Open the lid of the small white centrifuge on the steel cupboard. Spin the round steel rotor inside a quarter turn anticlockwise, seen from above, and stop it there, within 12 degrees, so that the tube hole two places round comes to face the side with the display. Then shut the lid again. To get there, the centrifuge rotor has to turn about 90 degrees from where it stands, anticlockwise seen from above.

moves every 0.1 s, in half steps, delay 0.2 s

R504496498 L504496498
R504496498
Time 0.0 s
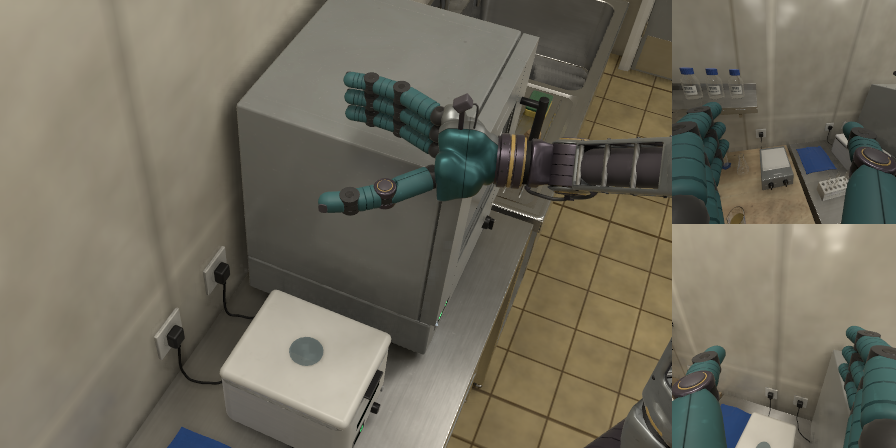C548 R513718488402507518517494598201t500381732i537616735m500616735r463616735e625645387 L502739282423506563563495577202t500620732i537383734m500383734r463383734e646653236

L504492498
Re495492509 L504488500e497492499
R504498498e492484512 L504484500e495484498
Re490480517 L504480498e493480499
Re488478518 L502476499e495478498
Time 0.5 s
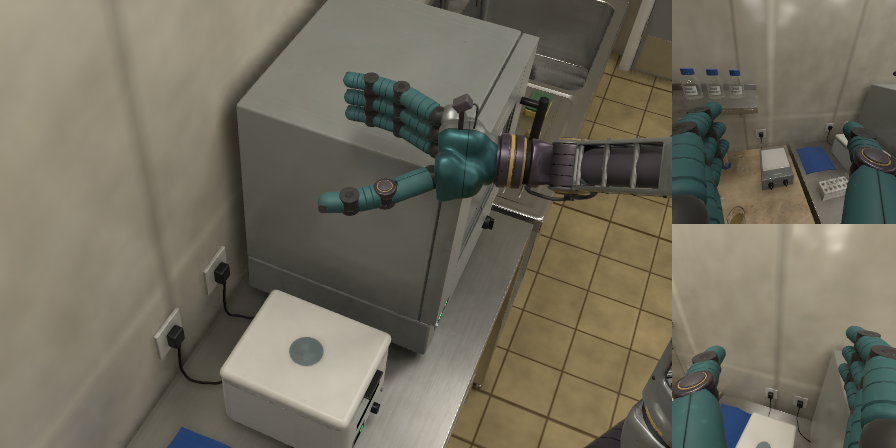C548 R513718488402507518517494598201t500381732i537616735m500616735r463616735e624643388 L502738282423506563563495577202t500620732i537383734m500383734r463383734e646651236

Re487476521 L502470499e497474499
Re485472524 L504466498e497470499
Re484470527 L505464498e497466499
Re481466530 L504460500e497462499
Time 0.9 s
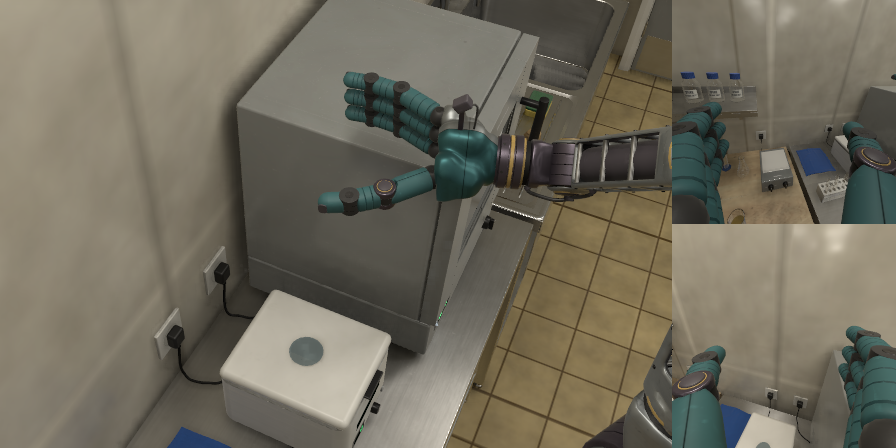C548 R513718488402507518518494598201t500381732i537616735m500616735r463616735e622640391 L501734282423506563563494577202t500620732i537383734m500383734r463383734e646648236

Re480464533 L504458498e497460499
Re479464536 L503456501e497458499
R502500499e475464537 L504452498e497458499
Re473464538 L504450498e497456499
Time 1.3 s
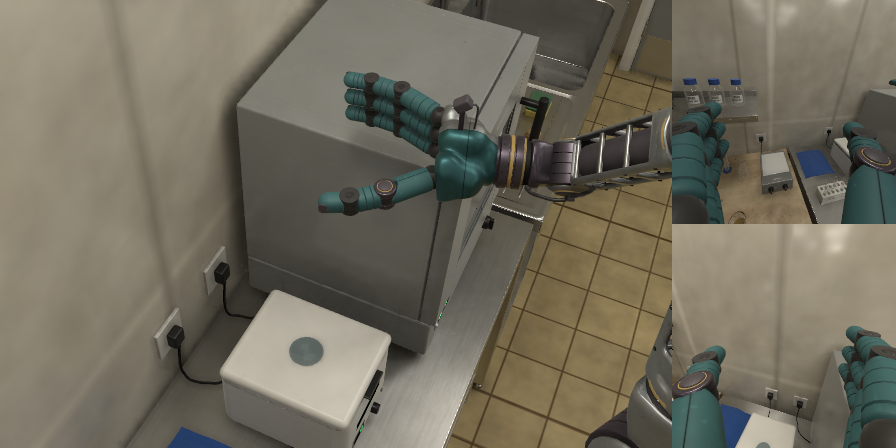C548 R513718488402507518518494598201t500381732i537616735m500616735r463616735e619633396 L502726282423507563563495577202t500620732i537383734m500383734r463383734e646640236

R504498500e474464540 L504450498e500456500
Re474466540 L504450498e498456501
Re473468538 L504450498e500456500
Re471468539 L504448498e500456500
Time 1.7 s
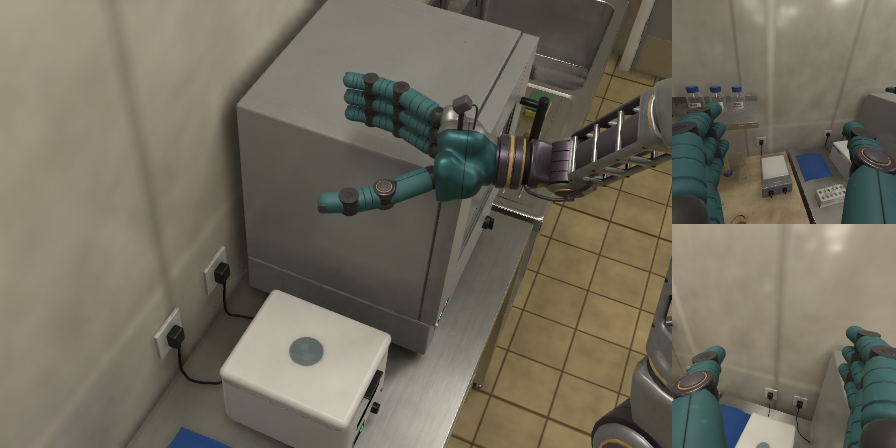C548 R513718488402507518518494598201t500381732i537616735m500616735r463616735e612624406 L501716282423507563563495577202t500620732i537383734m500383734r463383734e647629236

Re470470542 L503450497e500456500
Re470470542 L505450498e497456499
Re469472542 L505452498e497456497
R504496498e469474542 L504454498e494456496
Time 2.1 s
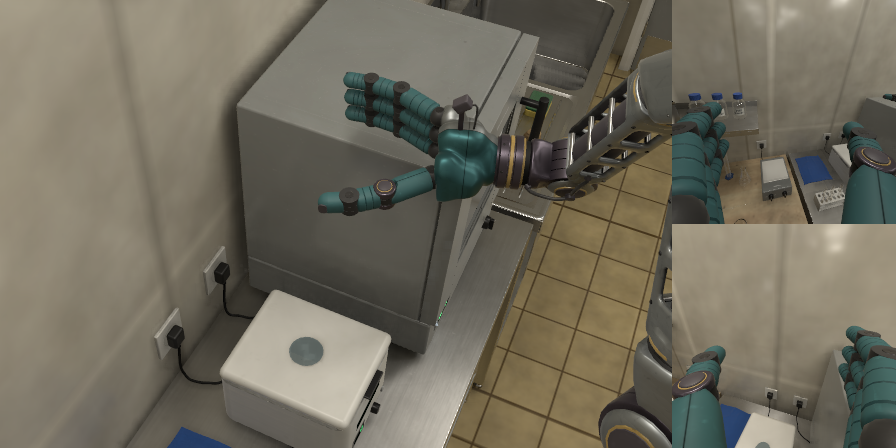C548 R513718488402507518518494598201t500381732i537616735m500616735r463616735e608619412 L501707282423507563563495578202t500620732i537383734m500383734r463383734e647622237

Re469476542 L504458498e490456498
Re469478542 L504462498e488458497
Re471480539 L504464498e489462496
Re477486532 L503468497e494468496
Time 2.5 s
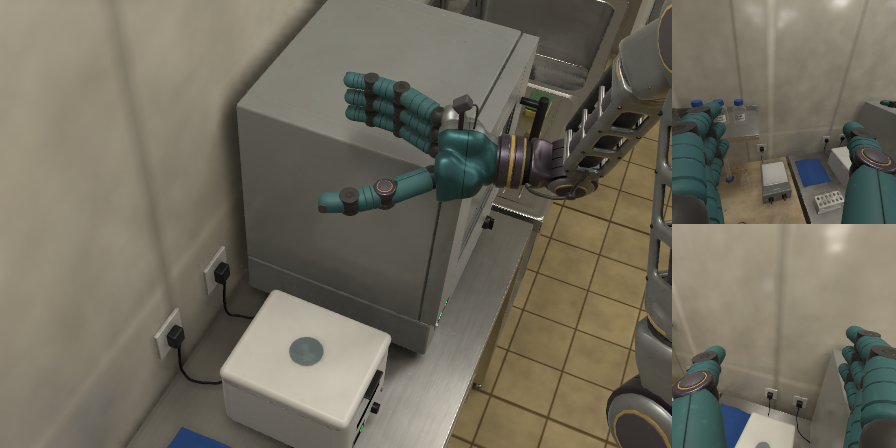C548 R513718488402507518518494598201t500381732i537616735m500616735r463616735e602614420 L501698282423507563563495578202t500620732i537383734m500383734r463383734e647613236

R503494497e481488526 L505470498e497474499
Re485492520 L505474498e497480499
L505478498e497484499
L505484498e497488499
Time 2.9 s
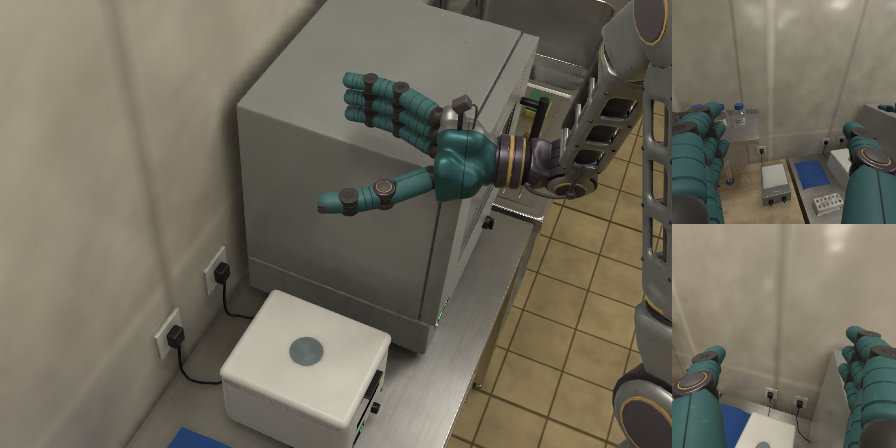C548 R513719488402507518518494598201t500381732i537616735m500616735r463616735e597610427 L501692282423507563563495577202t500620732i537383734m500383734r463383734e646606236

L504488498e497492499
L504492498
hold
hold
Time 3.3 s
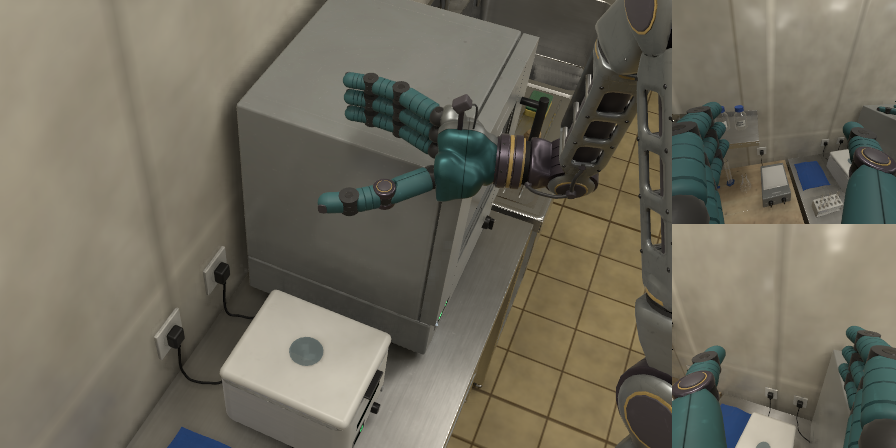C548 R513718488402507518518494598201t500381732i537616735m500616735r463616735e595609429 L502689282423507563563495577202t500620732i537383734m500383734r463383734e646603236

R497508499503496492500t500505500i500495500m500495500r500495500
R488522499505492482500t500511500i500489500m500489500r500489500
R479532498505488476500t500511500i500489500m500489500r500489500
R479538496506488473500t500509499i500489499m500489499r500489499
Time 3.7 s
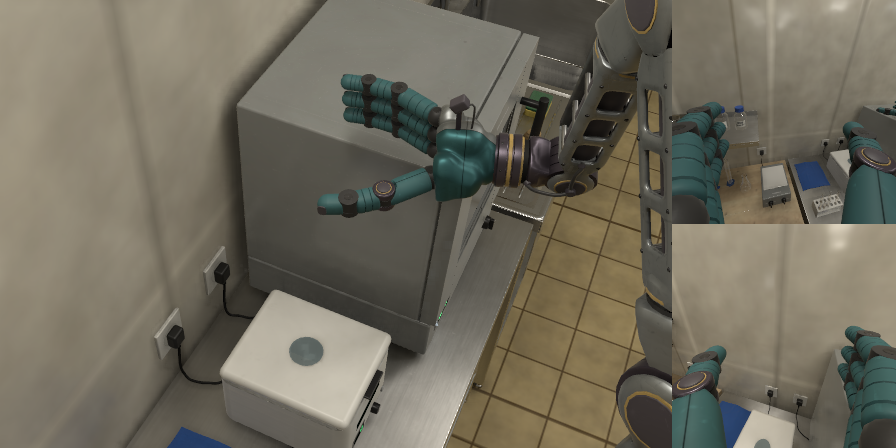C548 R511721488402512515514491599195t500387732i537610735m500610735r463610735e595609429 L502689282423507563563495577202t500620732i537383734m500383734r463383734e646603236

R482544495508486468500t500507499i500489499m500489499r500489499
R485548491508486464500t500506500i500489500m500489500r500489500
R488550488509486461500t500507500i500488500m500488500r500488500
R491552484511488460500t500508500i500487500m500487500r500487500
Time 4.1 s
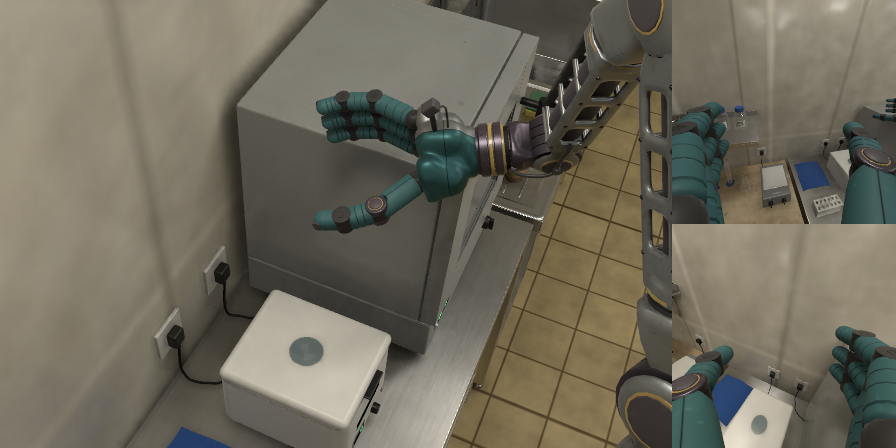C548 R507730487404528507503486599172t500396732i537597734m500597734r463596734e595608427 L501689282423507563563495577202t500620732i537383734m500383734r463383734e646603236

R499554483511488460500t500508500i500488500m500488500r500488500
R502554479512488462500t500509499i500488500m500488500r500488500
R505556476512488462500t500509499i500487500m500487500r500487500
R508558474511488460500t500510500i500488500m500488500r500488500
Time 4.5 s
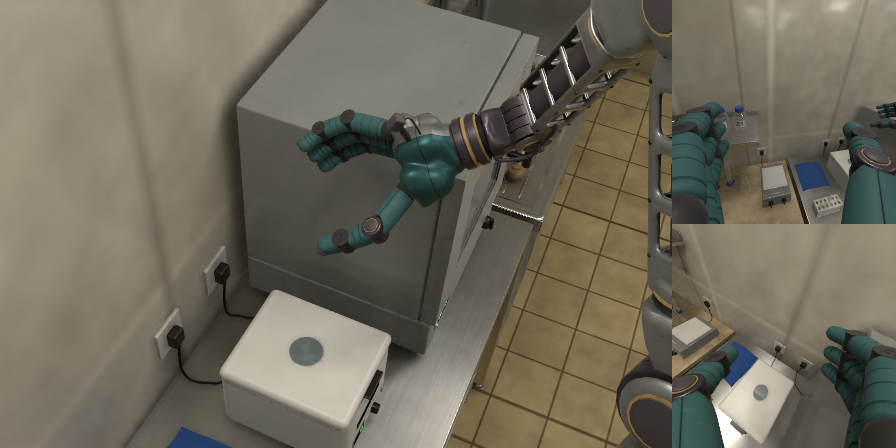C548 R505743484414552500488480597148t500405732i537582734m500582734r463582734e597606424 L501689282423507563563495577202t500620732i537383734m500383734r463383734e646603236

R514560472513488459500t500511500i500488500m500488500r500488500
R518562468513490461500t500512500i500488500m500488500r500488500
R524566465514490463500t500512500i500488500m500488500r500488500
R528568464514488463500t500512500i500488500m500488500r500488500
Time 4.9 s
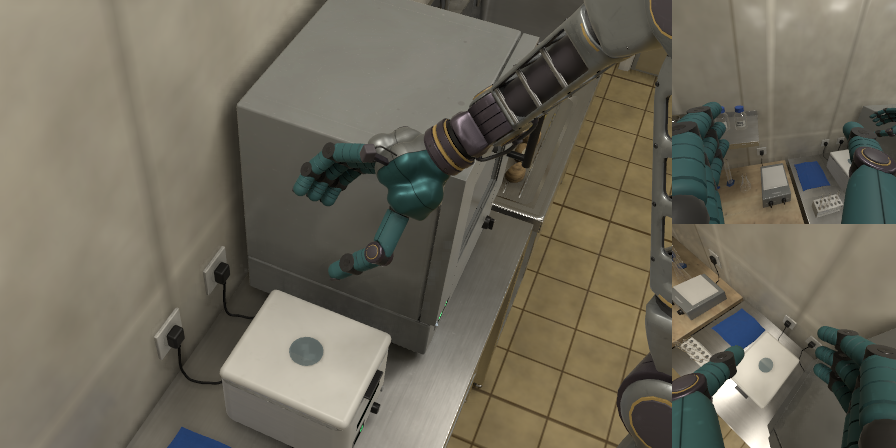C548 R508759478433574498472477593117t500419732i537564734m500564734r463564734e598604421 L501689282423507563563495577202t500620732i537383734m500383734r463383734e646603236

R532572464517486464500t500511500i500488500m500488500r500488500
R537576464519486465500t500512500i500495500m500495500r500495500
R541582464520486467500t500512500i500495500m500495500r500495500
R541580469519486470500t500512500
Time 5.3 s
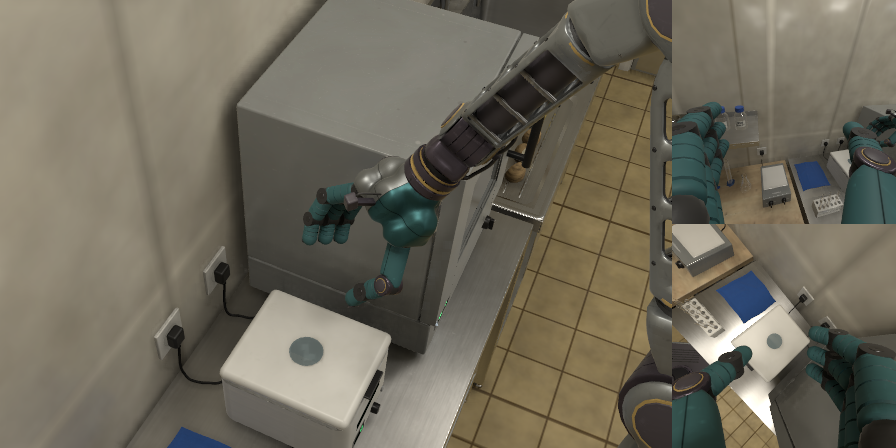C548 R513773472451587502459475588092t500431732i537552734m500552734r463552734e596605421 L501689282423507563563495578202t500620732i537383734m500383734r463383734e646603236

R530556478513490479500t500512500
R517528488507494490500t500502500i500498500m500498500r500498500
R512512492503498497500t500509498i500494499m500494499r500494499
R512512492503498497500t500504500i500499500m500499500r500499500
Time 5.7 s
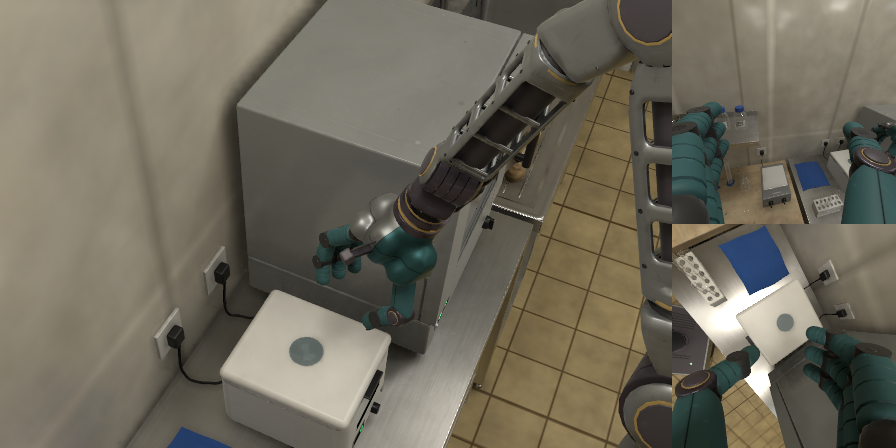C548 R519786468465593509448473581076t500444732i537549734m500549734r463549734e590607424 L501689282423507563563495578202t500620732i537383734m500383734r463383734e646603236

R511510495503498497500t500507499i500498500m500498500r500498500
R509508496503498497500t500501501i500503501m500503501r500503501
R507508497
R506508495502498499500i500502500m500502500r500502500
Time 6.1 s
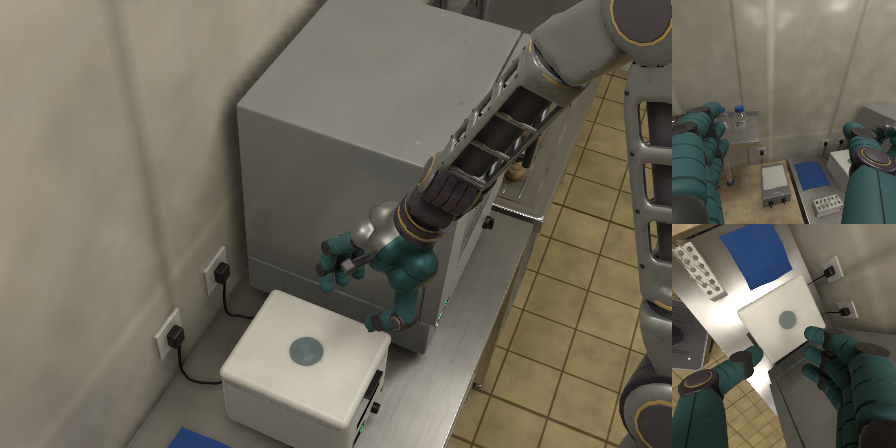C548 R521789467468594511446472579068t500450731i537546734m500546734r463546734e588608425 L502689282423507563563495578202t500620732i537383734m500383734r463383734e646603236

R509510496504496498500
R509508496
R508506494504498498500
R506506495504498498500
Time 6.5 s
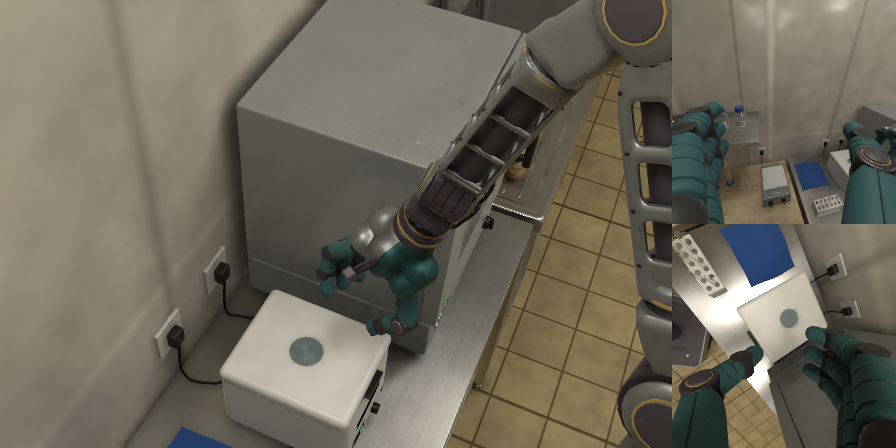C548 R522792467469594512444471578070t500449732i537548735m500548735r463548735e587609426 L501689282423507563563495577202t500620732i537383734m500383734r463383734e646603236

R506508495503496497500
R509508496
R513510494501498497500e503508516
R515510494503498497500e508510523
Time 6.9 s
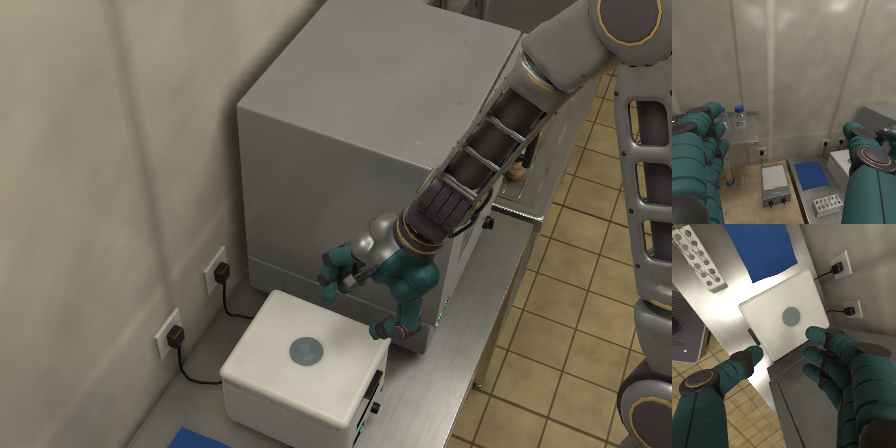C548 R523794466470595513442471576071t500449732i537548735m500548735r463548735e587610427 L501689282423507563563495577202t500620732i537383734m500383734r463383734e646603236

R513510494503498497500e511510526
R507506497504498498500e511510526
R507510497504496500500e511514530
R507518497506494499500e513520538
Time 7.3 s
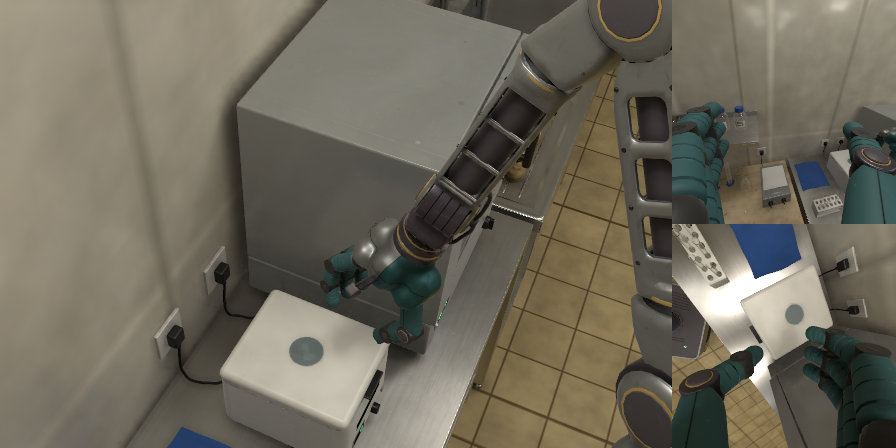C548 R525796465472595514440472575071t500449732i537548735m500548735r463548735e588611430 L501689282423507563563495577202t500620732i537383734m500383734r463383734e646603236

R508526494506492499500
R511530495506492499500
R509526496506492499500
R511528495508494499500
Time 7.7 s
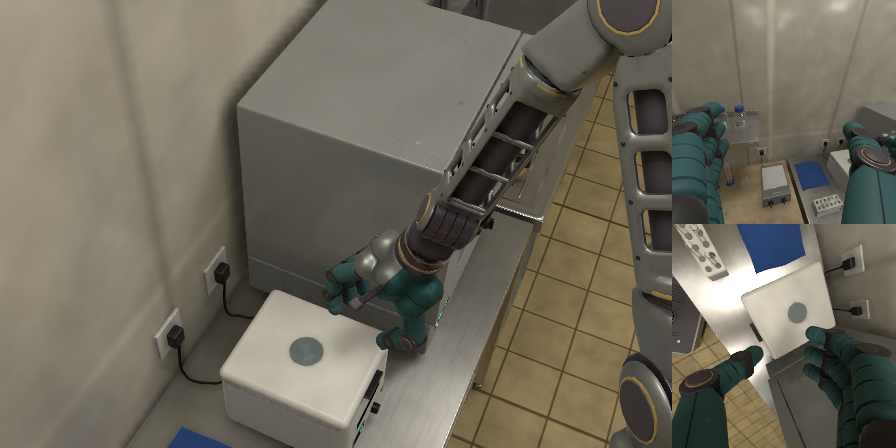C548 R526801465472595517437469571071t500449732i537548735m500548735r463548735e590615438 L501689282423507563563494577202t500620732i537383734m500383734r463383734e646603236

R512530492508494499500
R514542492509490500500e490544552
R514564492513484505500e484572577
R512584492515478509500e480600598
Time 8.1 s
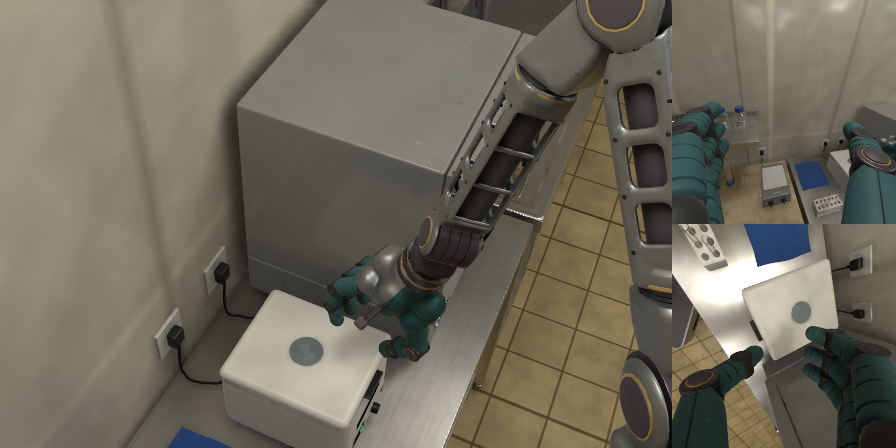C548 R527808464472594521433466566071t500449732i537548735m500548735r463548735e590621446 L501689282423507563563495577202t500620732i537383734m500383734r463383734e646603236

R514592492516478512500e483620608
R515592494516478517500e482632602
R519590489515480519500e488642595
R526586489514480522500e495650588
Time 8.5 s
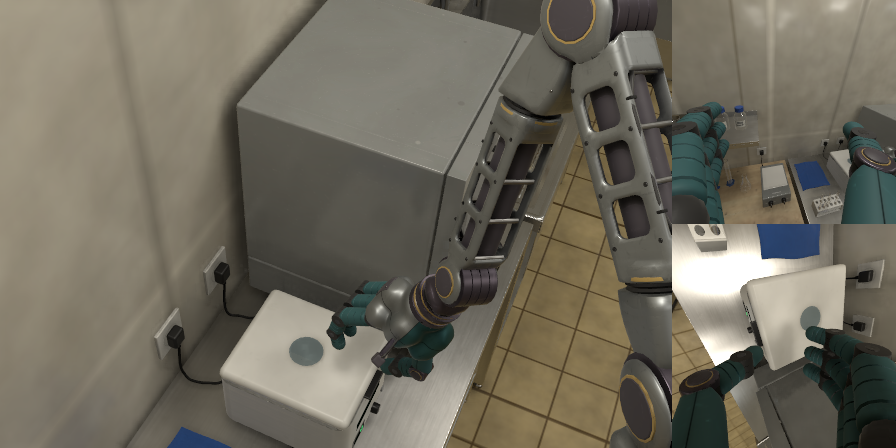C548 R529827464461588526427453549071t500449732i537548735m500548735r463548735e586645469 L501689282423507563563495577202t500620732i537383734m500383734r463383734e646603236

R535576489512482523500e507646576
R537560490511486519500e525628561
R532540494508490514500e529594542
R519518498505496506500e518548521
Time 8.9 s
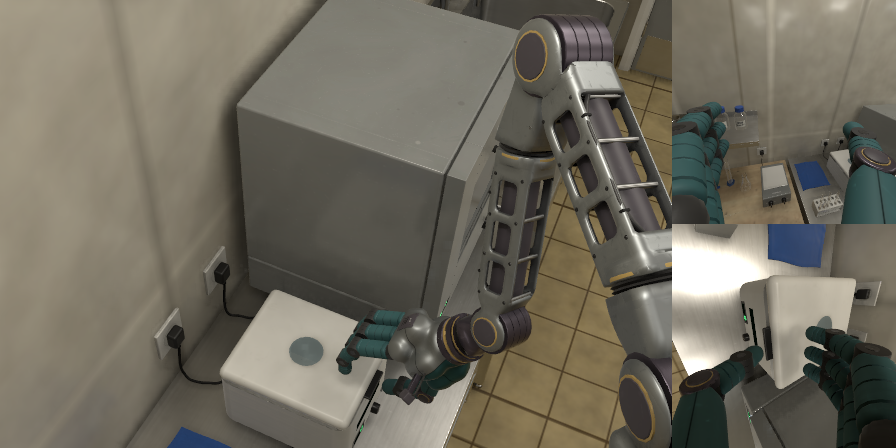C548 R533843462444579526430438535071t500449732i537548735m500548735r463548735e588673484 L501689282423507563563495577202t500620732i537383734m500383734r463383734e646603236

hold
hold
L503498497
hold
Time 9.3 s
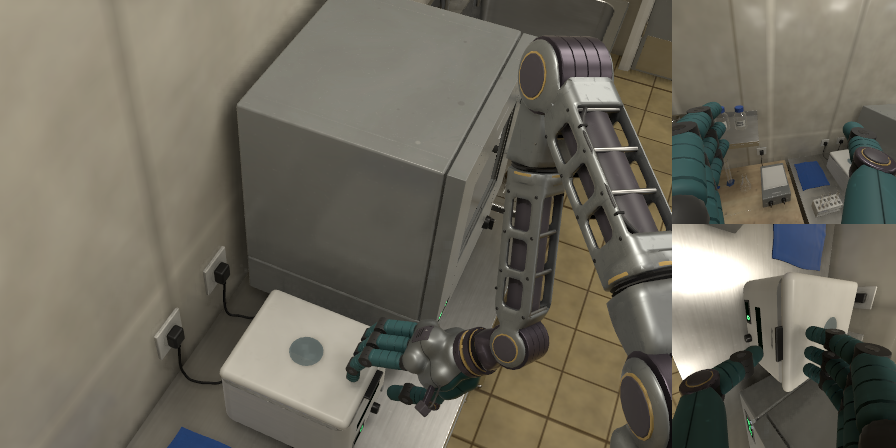C548 R534845462441576527431435532071t500449732i537548735m500548735r463548735e591679487 L502689282423507563563495577202t500620732i537383734m500383734r463383734e646603236

hold
R508494499
hold
hold
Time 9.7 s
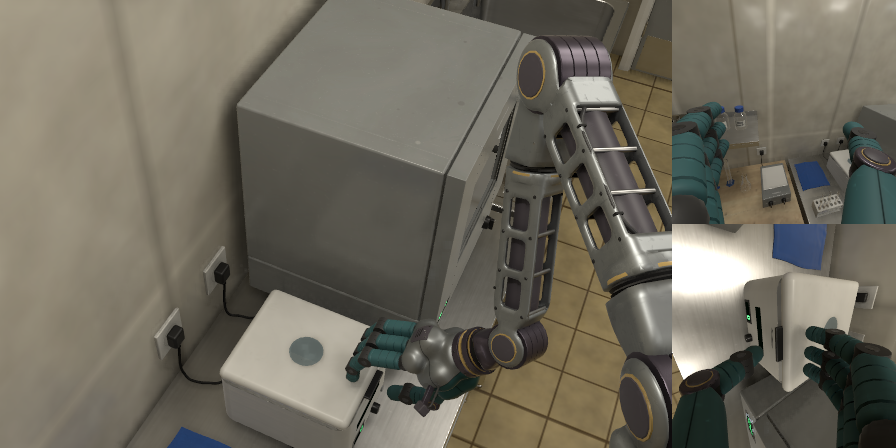C548 R534845462442576527431436532071t500449732i537548735m500548735r463548735e591679487 L501689282423507563563495577202t500620732i537383734m500383734r463383734e646603236

hold
hold
R490506493
R476514491
R466512498
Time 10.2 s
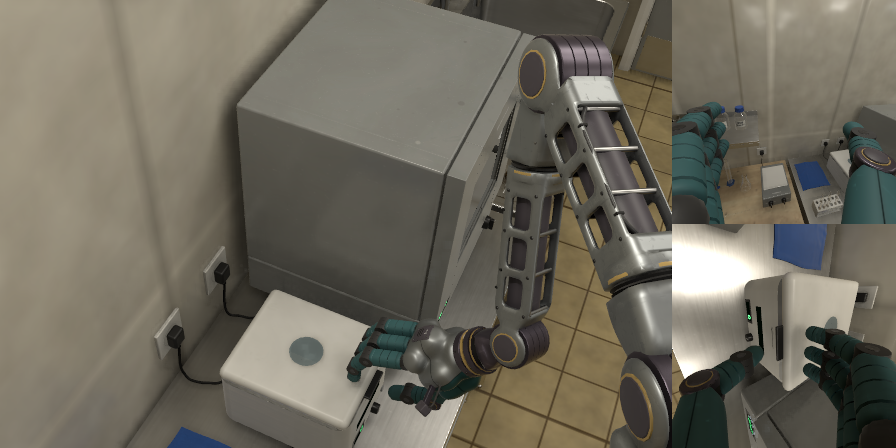C548 R535845461442577527431436532071t500449732i537548735m500548735r463548735e590679487 L501689282423507563563495577202t500620732i537383734m500383734r463383734e646603236

R467504510
R474498511
R484494509
R495484504 L505496498
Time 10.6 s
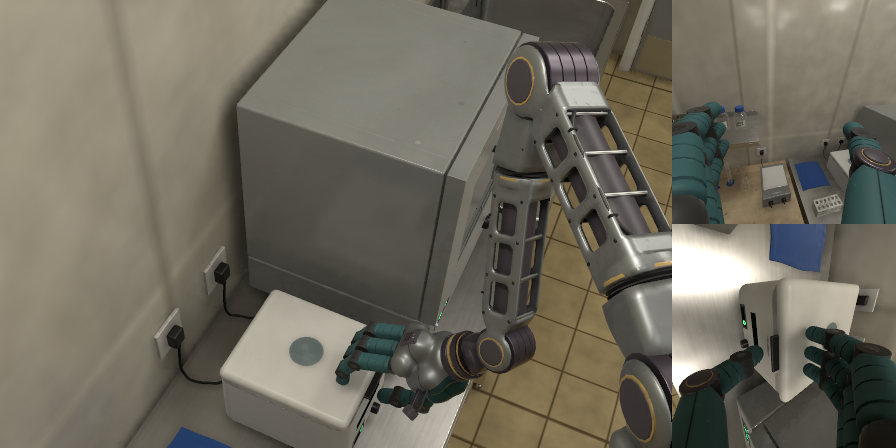C548 R528848462442576527431436532071t500449732i537548735m500548735r463548735e585681486 L501689282423507563563495577202t500620732i537383734m500383734r463383734e646603236

R500476500
R504466498
R502460499e506460489
R496450502e505446482
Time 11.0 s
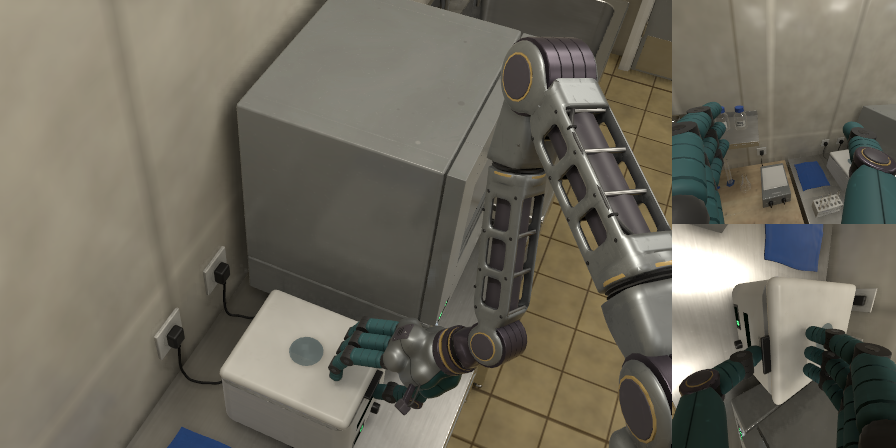C548 R526845463442577527431436532071t500448732i537548735m500548735r463548735e585676485 L502689282423507563563495577202t500620732i537383734m500383734r463383734e646603236

R489444505499500498500e501434473
R478432510t500502499
R465420515
R454410520t500503499
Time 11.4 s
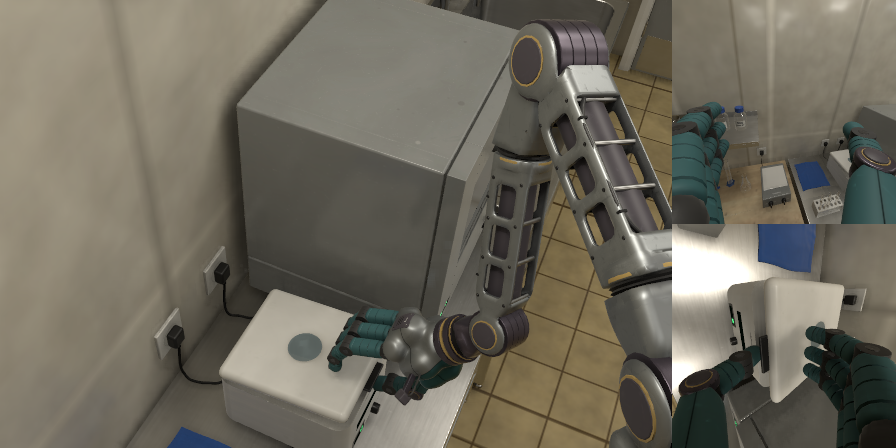C548 R525837463442577527430436533072t500447732i537548735m500548735r463548735e585667481 L501689282423506563563495577202t500620732i537383734m500383734r463383734e646603236

R445402524499500498500
R439400529498500496500t500503500
R430402534498498496500t500504500
R423410539498498496500
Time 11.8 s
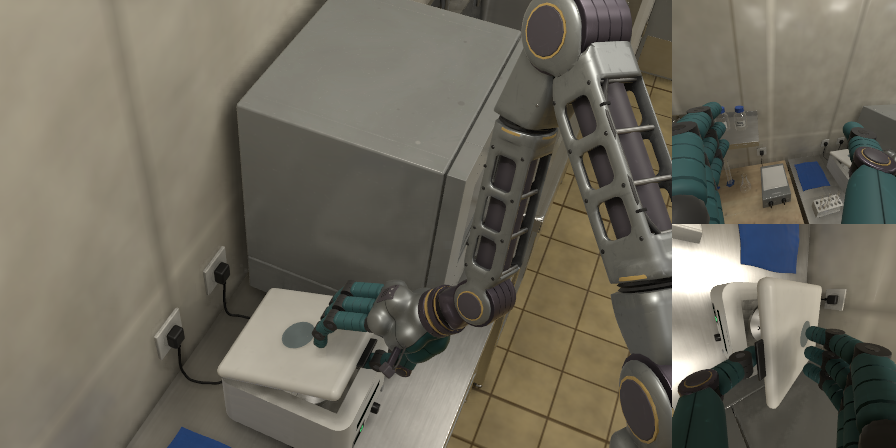C548 R517821467443578527430437533072t500448732i537548735m500548735r463548735e584646469 L501689282423506563563495577202t500620732i537383734m500383734r463383734e646603236

R416418542498500496500
R411428546498500495500
R405438547498500495500
R401450548498500496500t500501500
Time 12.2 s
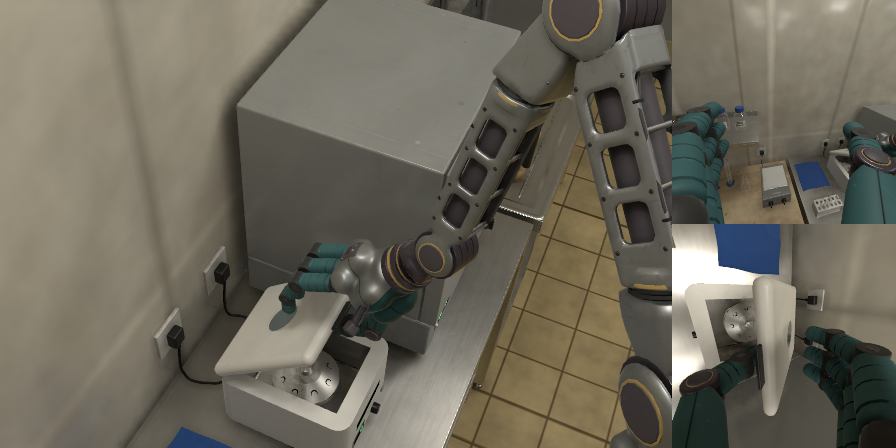C548 R499802475447581525427441534070t500450732i537548735m500548735r463548734e583626449 L502689282423506563563495578202t500620732i537383734m500383734r463383734e646603236

R402462546498500496500e459506487
R413476541501500497500e455516496
R426486535502500499500
R433494532502500499500t500499500
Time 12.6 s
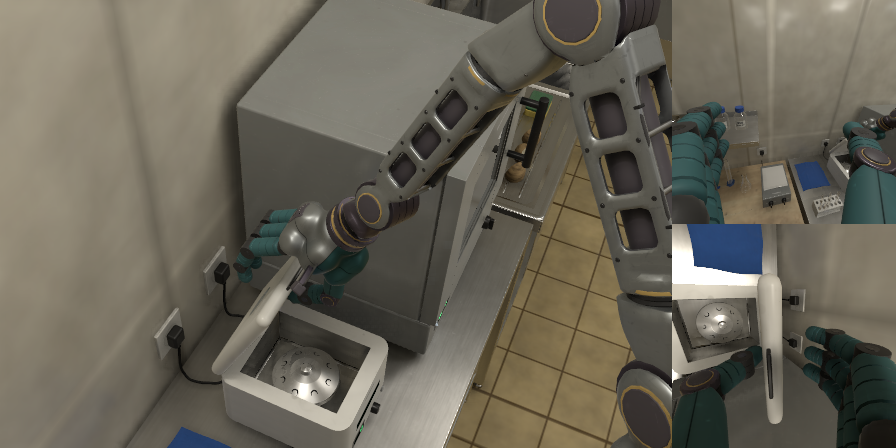C548 R479794485451584522424446536069t500450732i537548735m500548735r463548735e575625446 L501689282423507563563495578202t500620732i537383734m500383734r463383734e646603236

R433496532501502497500
R433498532501502497500
R439500529
R452502526502502499500
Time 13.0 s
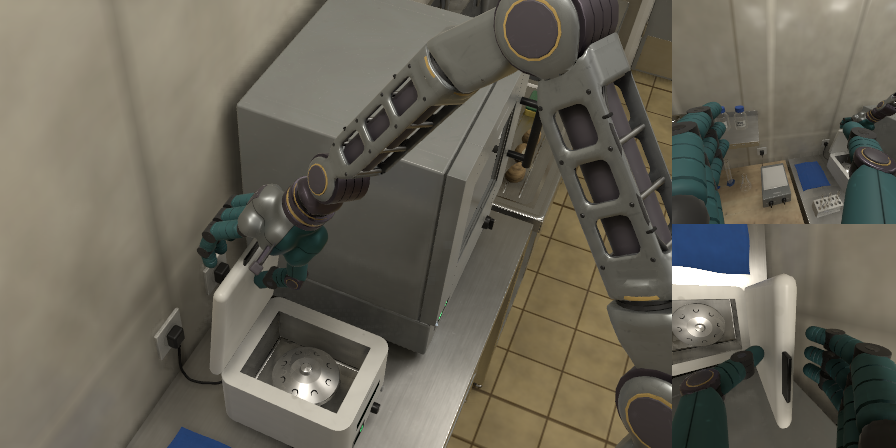C548 R466794491453586521422448536069t500450732i537548735m500548735r463548735e566628444 L502689282423507563563495578202t500620732i537383734m500383734r463383734e646603236

R473482514t500499500
R490452507
R504422498503502501500
R511408495502504499500
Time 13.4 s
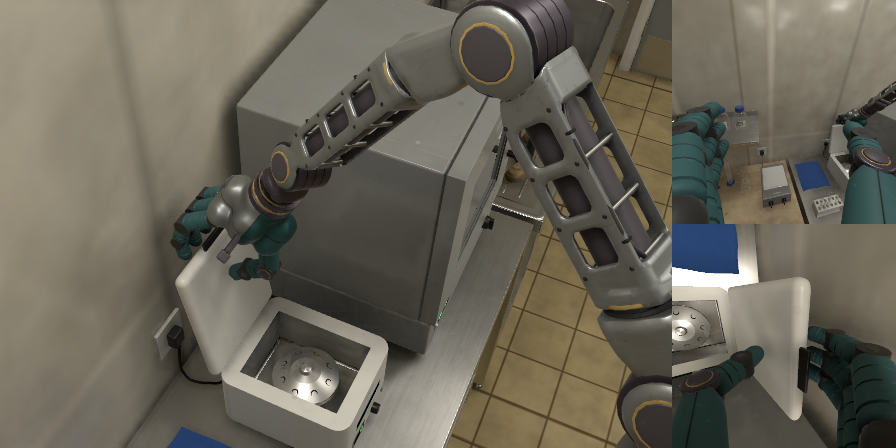C548 R454794496455587520421450537070t500450732i537548735m500548735r463548735e556632440 L501689282423507563563495578202t500620732i537383734m500383734r463383734e647603236

R536432482498512496500
R565472469497522493500e504462441
R584508458493528490500e501470447 L502498499
R591518458493530490500e495476450
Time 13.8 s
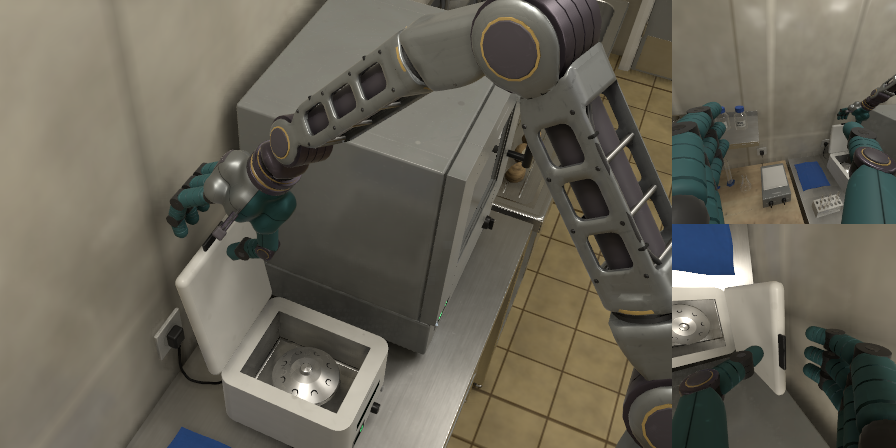C548 R457779495455587522423450540070t500449732i537548735m500548735r463548734e560623431 L502689282423506563563495578202t500620732i537383734m500383734r463383734e646603236

R592522457493530490500e492480453
R592522457494528487500e490482454
R581518460494524487500
R568516465495520489500
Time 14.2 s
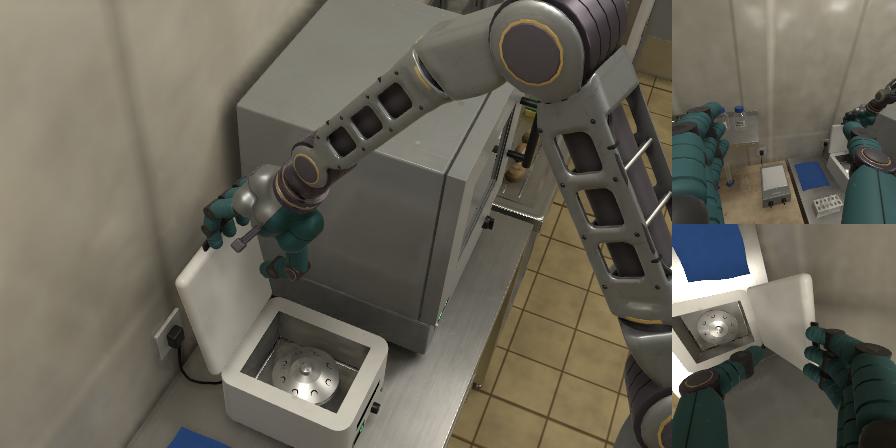C548 R476782486465590526431456558070t500449732i537548735m500548735r463548735e563616420 L501689282423506563563495577202t500620732i537383734m500383734r463383734e646603236

R542510477497514493500
hold
R508500499
hold
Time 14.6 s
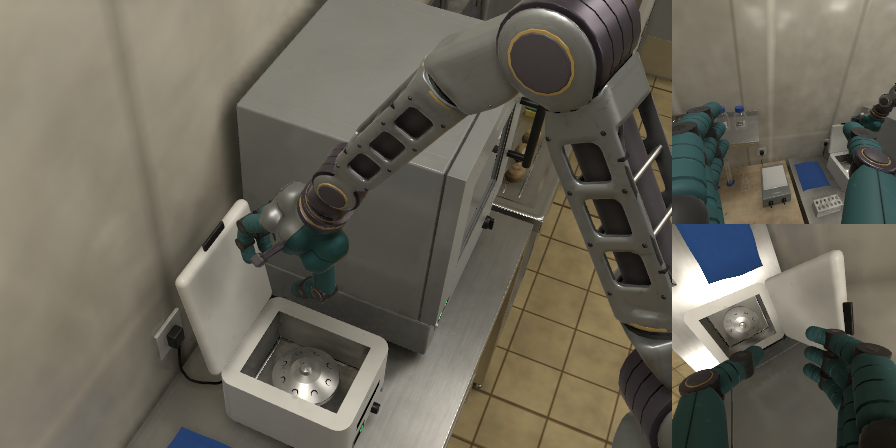C548 R487785481472592528437461567070t500449732i537548735m500548735r463548735e562614415 L502689282423506563563495578202t500620732i537383734m500383734r463383734e646603236

hold
hold
R505496496
R504496494
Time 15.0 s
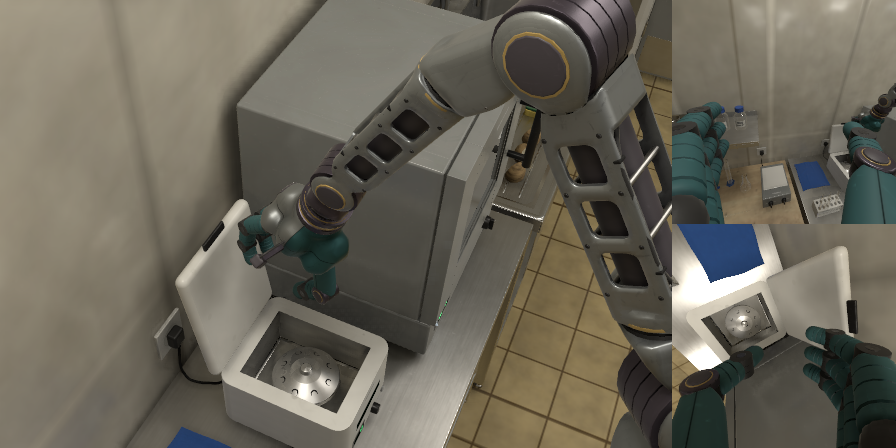C548 R488785481474593528437462568070t500449732i537548735m500548735r463548735e561614414 L501689282423507563563495577202t500620732i537383734m500383734r463383734e646603236

hold
hold
hold
hold
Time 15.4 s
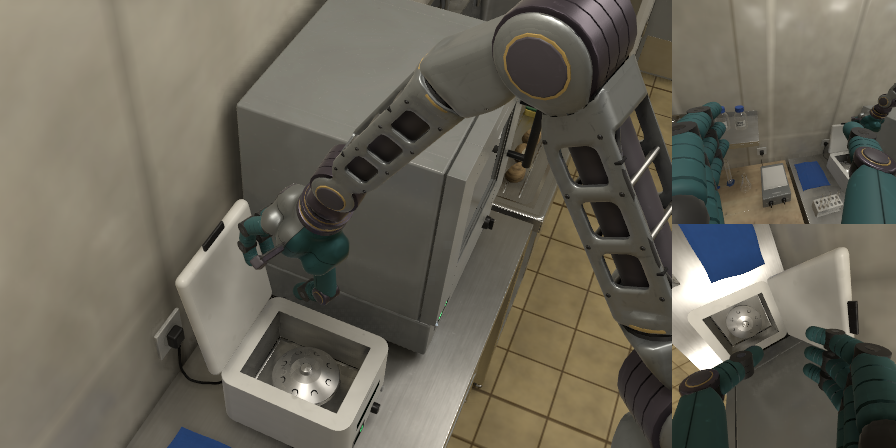C548 R488785480474593528437462568070t500449732i537548735m500548735r463548735e561614414 L501689282423507563563495577202t500620732i537383734m500383734r463383734e646603236

R509518496495504498500t500504500i500496500m500496500r500496500
R513544494491510495500t500510500i500490500m500490500r500490500
R519572494488516492500t500512500i500488500m500488500r500488500
R518586492485518491500t500512500i500488500m500488500r500488500
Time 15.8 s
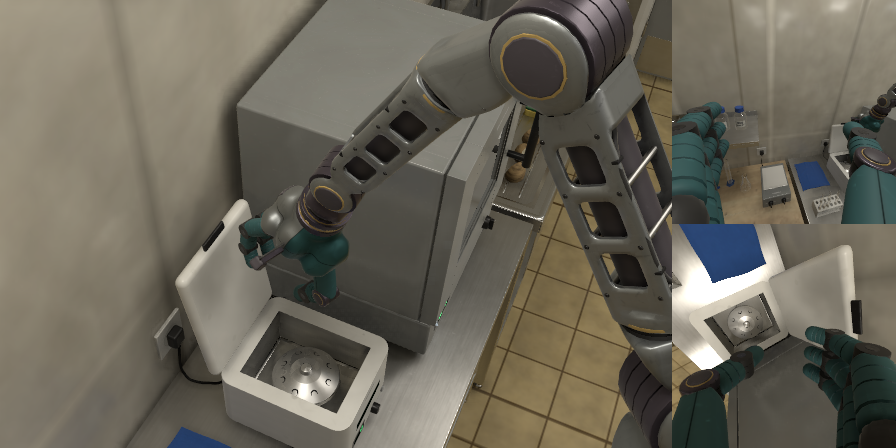C548 R489788480476593526438464570067t500451732i537546735m500546735r463546735e560615415 L502689282423507563563495577202t500620732i537383734m500383734r463383734e646603236

R525596491483520490500t500512500i500489500m500489500r500489500
R525600491483522490500t500506498i500497499m500497499r500497499
R526600490483522490500t500501500i500499500m500499500r500499500
R524600489483520492500t500500501
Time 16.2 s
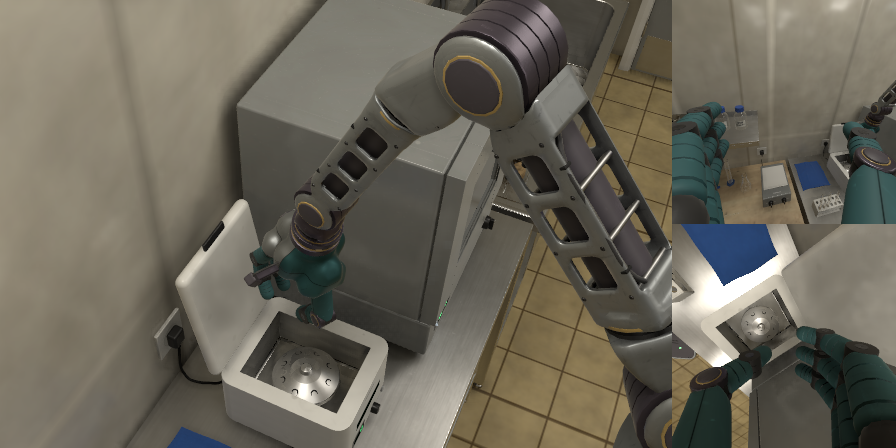C548 R492807478487597519446477581038t500465732i537532735m500532735r463532735e549625421 L501689282423507563563494577202t500620732i537383734m500383734r463383734e646603236

R522600490486518493500t500509498i500495499m500495499r500495499
R518602492488518497500t500501500i500498500m500498500r500498500
R513602494493516499500t500503499i500498500m500498500r500498500
R510598498496514502500t500510497i500495499m500495499r500495499
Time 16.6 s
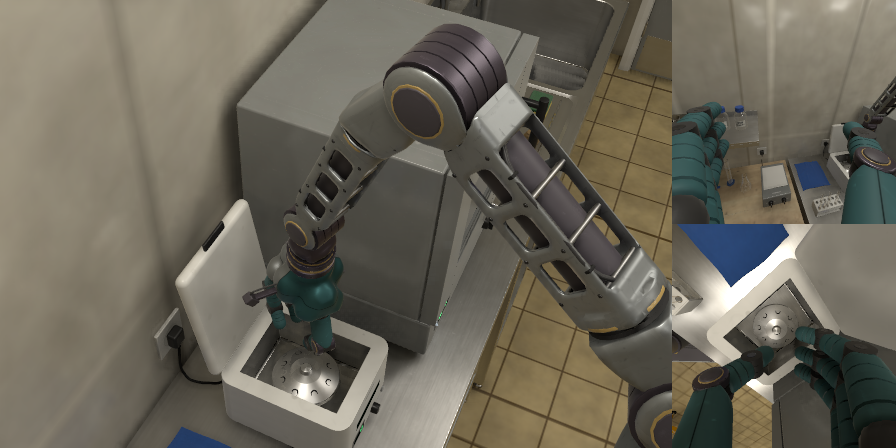C548 R497832476497600508459492591030t500470731i537529734m500529734r463529734e535645432 L502689282423507563563495578202t500620732i537383734m500383734r463383734e647603236

R505584498499508503500t500500501i500500501m500500501r500500501
R504568500502504504500t500506498i500497499m500497499r500497499
R502548499502502504500t500494502i500501501m500501501r500501501
R504536498
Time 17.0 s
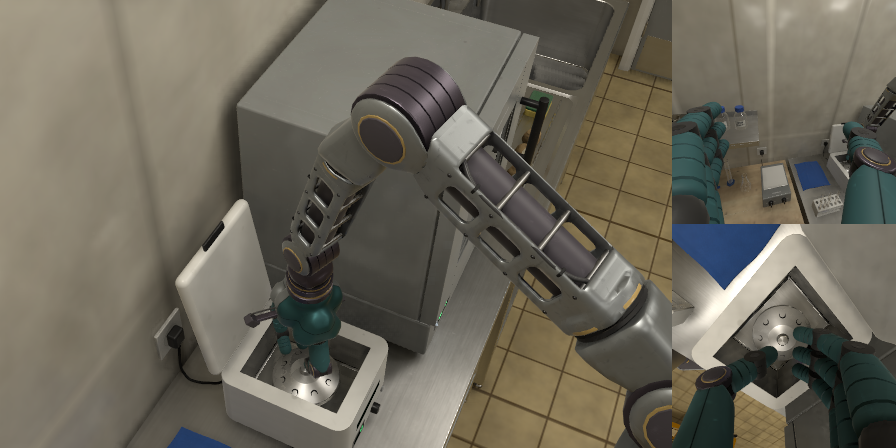C548 R498849476499600506465494594026t500474730i537528734m500528734r463528734e529657437 L501689282423507563563495577202t500620732i537383734m500383734r463383734e647603236

R502522499t500495502
R504516498
R502510499
R502508499
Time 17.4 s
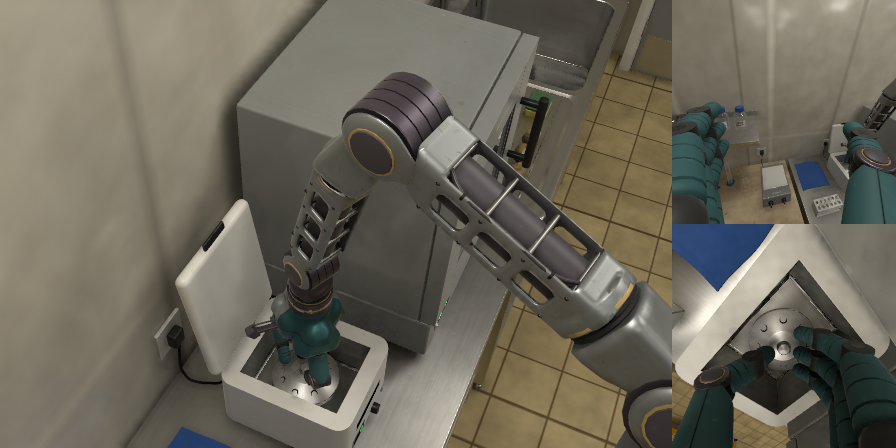C548 R498857476498600506466494594030t500470731i537528735m500528735r463528735e526665440 L502689282423507563563495577202t500620732i537383734m500383734r463383734e647603236

hold
R504500500
hold
hold
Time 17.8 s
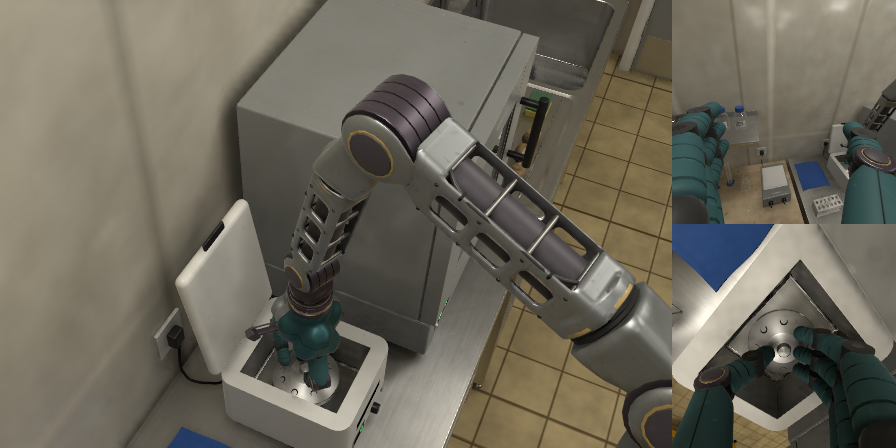C548 R498858476498600506466494594030t500469731i537528735m500528735r463528735e526667441 L502689282423507563563495577202t500620732i537383734m500383734r463383734e646603236

hold
R502500499503492501500t500499501
R503500501503482501500
R504500500502470499500
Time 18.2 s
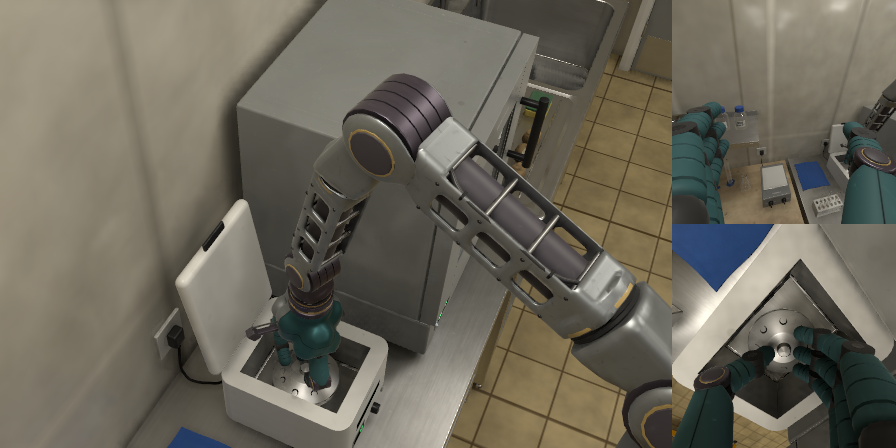C548 R498858476497600506464494593030t500469732i537528735m500528735r463528735e527667441 L501689282423507563563495577202t500620732i537383734m500383734r463383734e646603236

R504500500500458500500
R503500501501444502500
R503500503501434502500
R503500501501426502500
